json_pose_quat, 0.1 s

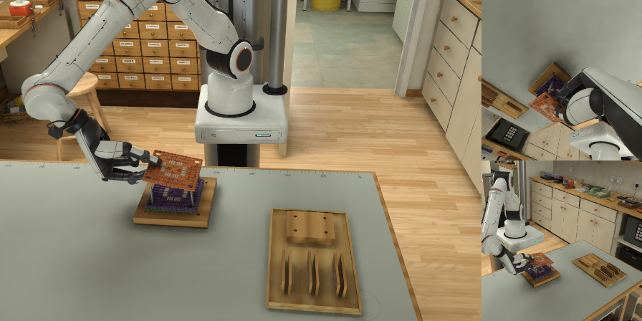R 518 -179 116, -5 98 -19, -1 -19 -98, 1, tips 22 55 176, 34 78 178, 9 77 178, -15 61 80, -31 59 73. Base. Camera 1461 37 772, -83 0 -56, 0 100 1
{"arm": {"position": [0.518, -0.179, 0.116], "rotation": [0.637, -0.771, -0.012, 0.020], "gripper": 0.001, "thumb": [0.022, 0.055, 0.176], "index": [0.034, 0.078, 0.178], "middle": [0.009, 0.077, 0.178], "ring": [-0.015, 0.061, 0.080], "little": [-0.031, 0.059, 0.073]}, "base": [0.000, 0.000, 0.000]}

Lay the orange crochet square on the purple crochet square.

{"arm": {"position": [0.518, -0.178, 0.114], "rotation": [0.635, -0.772, -0.018, 0.015], "gripper": 0.000, "thumb": [0.024, 0.073, 0.170], "index": [0.032, 0.069, 0.175], "middle": [0.008, 0.067, 0.173], "ring": [-0.015, 0.061, 0.079]}}
